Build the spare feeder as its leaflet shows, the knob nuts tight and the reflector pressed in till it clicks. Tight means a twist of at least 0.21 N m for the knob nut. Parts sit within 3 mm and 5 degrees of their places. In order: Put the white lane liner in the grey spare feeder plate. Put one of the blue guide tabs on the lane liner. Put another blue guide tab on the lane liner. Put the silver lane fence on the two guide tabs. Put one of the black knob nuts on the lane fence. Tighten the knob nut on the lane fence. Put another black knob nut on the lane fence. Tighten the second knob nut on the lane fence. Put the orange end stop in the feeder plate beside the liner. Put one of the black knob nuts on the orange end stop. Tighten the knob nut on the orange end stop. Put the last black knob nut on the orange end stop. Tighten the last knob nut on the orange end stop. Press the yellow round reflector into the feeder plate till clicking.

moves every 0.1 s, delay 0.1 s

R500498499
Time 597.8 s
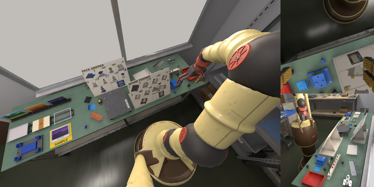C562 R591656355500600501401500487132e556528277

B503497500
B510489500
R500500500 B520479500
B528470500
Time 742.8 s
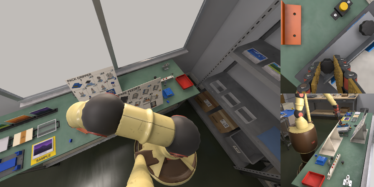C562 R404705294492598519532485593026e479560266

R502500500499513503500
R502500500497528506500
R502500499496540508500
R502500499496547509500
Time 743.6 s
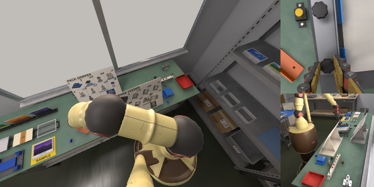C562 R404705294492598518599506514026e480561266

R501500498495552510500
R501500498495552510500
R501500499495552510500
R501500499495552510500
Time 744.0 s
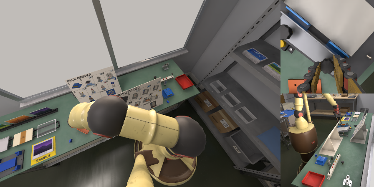C562 R404705294491598519580518443026e481562266

R501500498495553510500
R501500498495553510500
R501500498495552510500
R501500498495552510500
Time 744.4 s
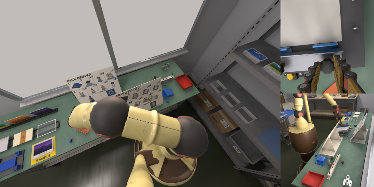C562 R404705294491598519515520403026e482563265

R501500499495552510500
R501500499495552510500
R501500499496552510500
R501500499496552510500
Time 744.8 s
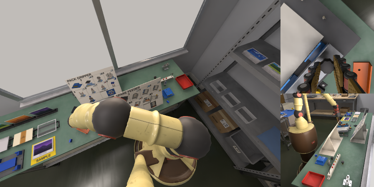C562 R404705294492598519443511419026e483565265

R501500499496552511500
R500500499496553510500
R500500499495553510500
R500500500495552510500
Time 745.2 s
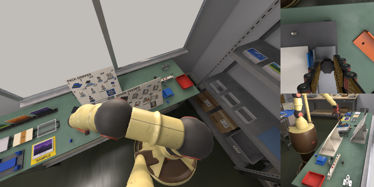C562 R404705294492598519402496481026e484566265

R500499500496552510500
R501499499496552510500
R501499499496552510500
R501499499496551510500
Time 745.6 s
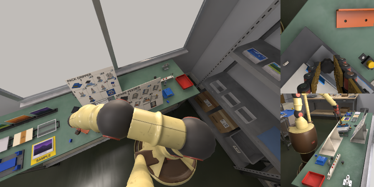C562 R404705294492598519417483553026e486567265

R502499499497544509500
R502499499497535507500
R502499499498520504500
hold
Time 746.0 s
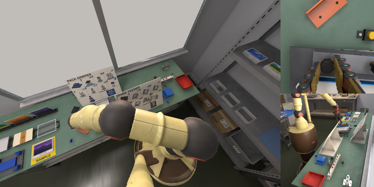C562 R404705294492598519456480587026e487568265

hold
hold
R502500499500500500514
R502500499500500500512
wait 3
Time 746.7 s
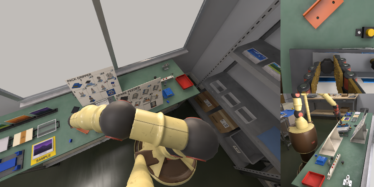C562 R404705294492598519456480588029e487568265

hold
hold
hold
R501496499501496499500
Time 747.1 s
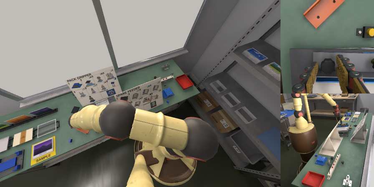C562 R404706294492598519456480588039e487568265

R501495498501489498500
R501495498502476495500
R502496500504460492500
R502498500505450490500
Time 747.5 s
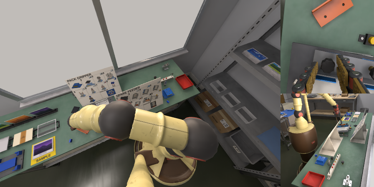C562 R404705294493598519428481567039e487567264

R501498500504447490500
R501497499504446490500
R501498500505446490500
R501498499505446490500
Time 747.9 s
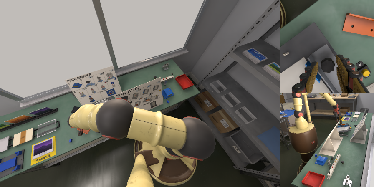C562 R404704294492598520401495485039e485565265

R501498499505447490500
R501498499505447489500
R501499500505446489500
R501499500504446490500
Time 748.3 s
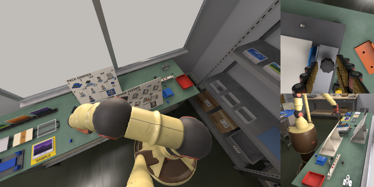C562 R404704294491598520434509426039e484563265

R502498499504447490500
R501497499505447490500
R501498499505446490500
R501499499505446490500
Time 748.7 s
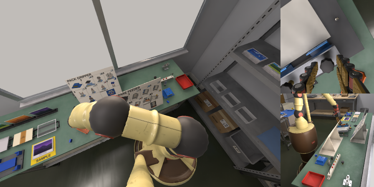C562 R404704294491598519507520402039e482561266

R502500499505447489500
R501498499505447490500
R501498499505446490500e495501501
R501498500505446490500
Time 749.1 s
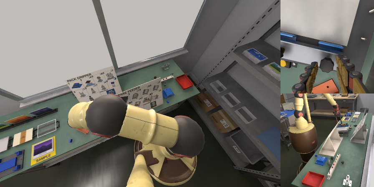C562 R405705294491598518576519438039e481560266

R501498500505446490500
R501498499505447490500
R501499499505447489500
R500498499505446489500
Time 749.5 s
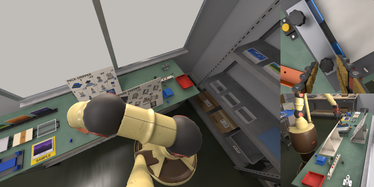C562 R404704294492598519599506512039e479559266

R501498499504446490500
R501498499504447490500
R502498499505447490500
R501499499504454491500
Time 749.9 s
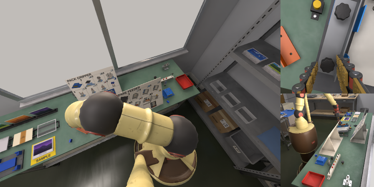C562 R404705294492598518561490578039e478558266

R500500499503467494500
R501501500502482497500
R501500500501493499500
hold
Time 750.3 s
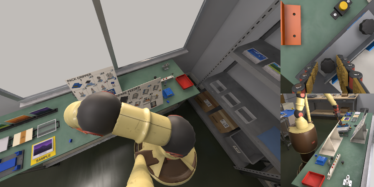C562 R404705294492598519532485593039e477558266

hold
R501498499500500500479
hold
hold
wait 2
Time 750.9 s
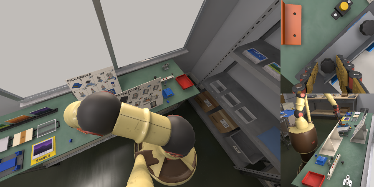C562 R404705294492598519532485593032e477558267

hold
hold
hold
R501498499499507502500
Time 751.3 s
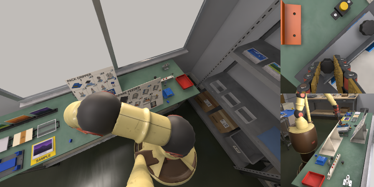C562 R404705294492598519532485593026e477558266

R501498499498520504500
R501498499497533506500
R501498498496543509500
R501498498496550510500
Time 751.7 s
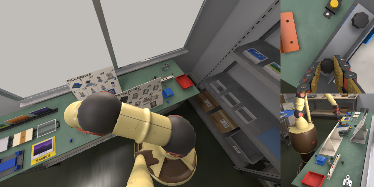C562 R404705294492598519563490577026e478558266

R501498498495552510500
R501498498495552510500
R501498498495551510500
R501498498495551510500
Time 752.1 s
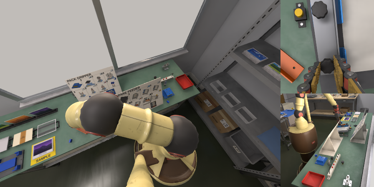C562 R404705294492598519599506513026e479559266

R501498498495552510500
R501498498495552510500
R501498498495552510500
R501498498495552510500
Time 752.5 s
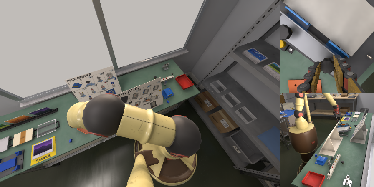C562 R404705294491598519579518442026e480561266

R501498498495552510500
R501498498495552510500
R501498498495551510500
R501497498496551510500
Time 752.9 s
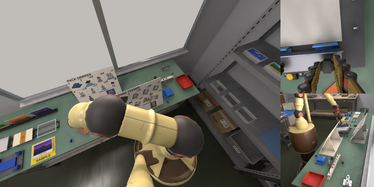C562 R404705294491598519515520403026e481562265

R501497498496552510500
R501497498495552511500
R501497499496552511500
R501497499496552510500
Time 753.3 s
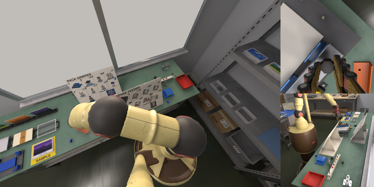C562 R404705294491598519442511419026e482563265

R501497499495551510500
R501497499495551510500
R501497499496552510500
R502497499496552510500
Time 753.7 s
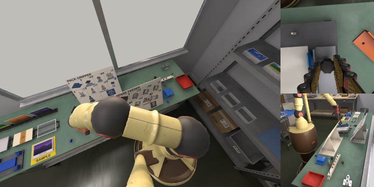C562 R404705294492598519402496481026e484564265

R502497499496552510500
R502496499496552510500
R502496499496552510500
R502496499496547509500
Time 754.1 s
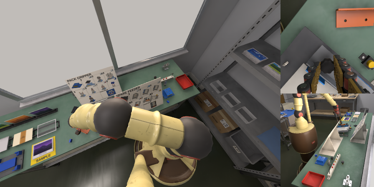C562 R405705294492598519418483554026e485565265

R502496499497540508500
R502495499498527505500
R503495499499513502500
hold
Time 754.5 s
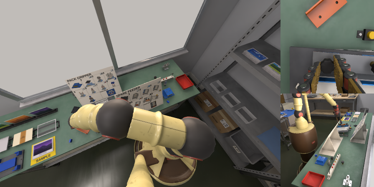C562 R405705294492598519455480587026e486566265

hold
R503495499500499500515
R503495499500499500512e502511499
Re501511499
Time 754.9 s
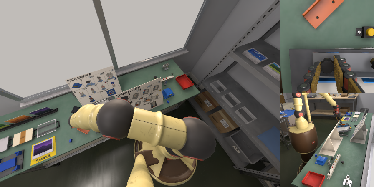C562 R405705294492598519457479588026e487566265

Re499509499
hold
R501497499
hold
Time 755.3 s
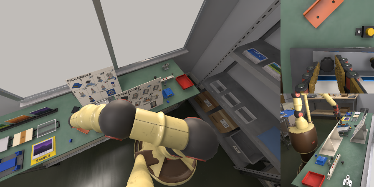C562 R405704294492598519456479588038e487566265

Re497509500
R501498500500499499500
R502496499501493498500
R502496499502483497500
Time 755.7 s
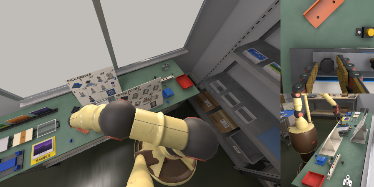C562 R404704294493598519455480587039e487567265

R501497499503467494500
R500497500504454491500
R500498499504448490500
R502499499505447490500
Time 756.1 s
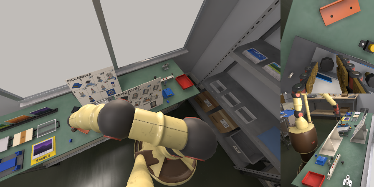C562 R404704294492598519416483551039e486565265

R501498499505447490500
R501498498505446490500e494501501
R500498499504446490500
R501499499505446489500
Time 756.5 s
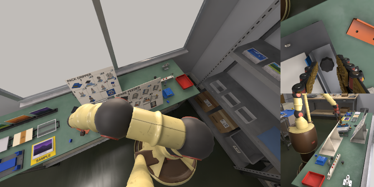C562 R404704294491598520403496475039e485564265

R501498500505447489500
R501499499505447490500
R501498500504447490500
R503499499505446489500
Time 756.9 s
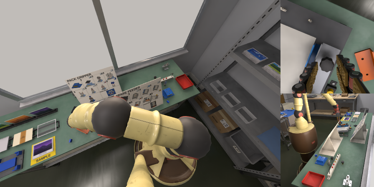C562 R404704294491598519449512415039e483563265

R501498500505446490500
R502499499505446490500
R501499499505447490500
R502500499505447489500
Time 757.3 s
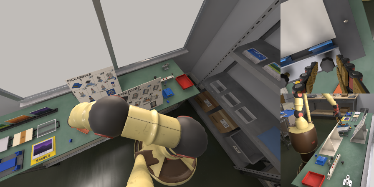C562 R405704294491598519527521406039e482561266

R500498499504446490500e494502501
R500498499504446490500
R502498500505446490500
R502497500505447490500
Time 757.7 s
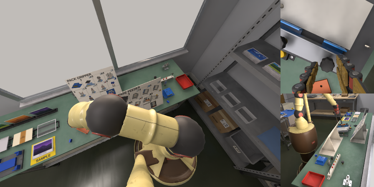C562 R404704294491598518588516455039e481560266

R501497499505447490500
R501498499505446490500
R501498499505446490500
R501498499505447490500
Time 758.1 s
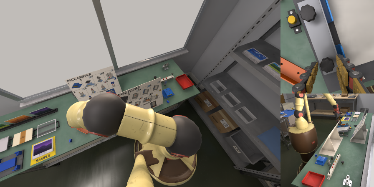C562 R404704294492598518591500541039e479558266

R501498499505447490500
R501499499504449490500
R501500499503460492500
R501501499502474495500
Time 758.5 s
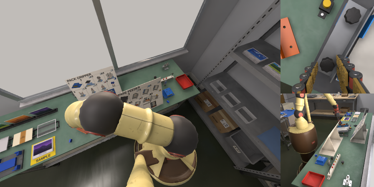C562 R404704294492598518547488587039e478558267

R501500499501488498500
hold
hold
R501498500500500500479
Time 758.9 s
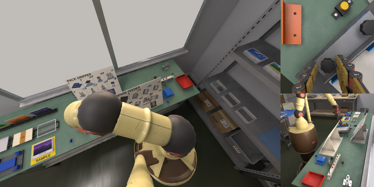C562 R404705294492598518532485593039e478558267

hold
hold
hold
hold
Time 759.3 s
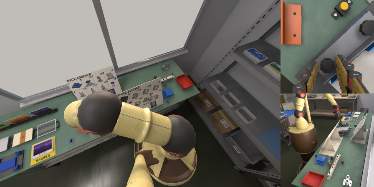C562 R404705294492598518532485594028e478558267

hold
hold
hold
R502498499500502501500
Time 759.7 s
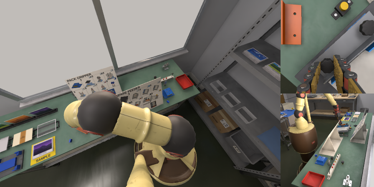C562 R404705294492598518532485594026e478558267

R502498499499513503500
R502498499498527505500
R502498499497539507500
R502498499496547509500
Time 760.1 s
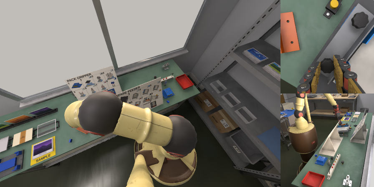C562 R404705294492598518563491577026e478558266

R502499499496551509500
R502499499495552509500
R502499499495552510500
R502499499496552510500
